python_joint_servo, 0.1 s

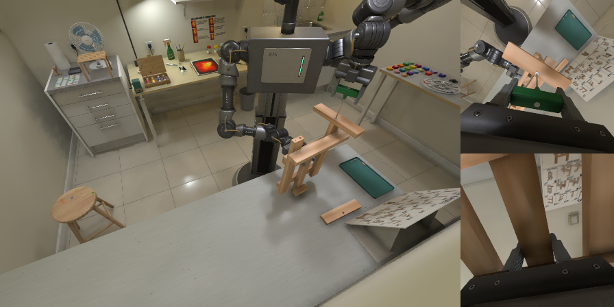R joints 27 8 -89 101 53 -23 13, 480 115 251, 83 56 1, -56 83 0, 48. L joints 144 26 -114 117 -70 44 141, 421 187 550, -1 1 -100, 60 80 0, 75. Torso joints 886. Base. Camera 1135 -186 975, -69 -6 -73, -7 100 -2
right.servo_j([0.467, 0.133, -1.553, 1.757, 0.928, -0.405, 0.230])
right.gripper.move(0.048)
left.servo_j([2.519, 0.447, -1.988, 2.038, -1.227, 0.772, 2.469])
left.gripper.move(0.075)
torso.move(0.886)
base.move(0.000, 0.000, 0.000)

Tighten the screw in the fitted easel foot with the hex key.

right.servo_j([0.466, 0.134, -1.554, 1.750, 0.923, -0.408, 0.235])
right.gripper.move(0.038)
left.servo_j([2.509, 0.449, -1.988, 2.043, -1.223, 0.761, 2.472])
left.gripper.move(0.065)
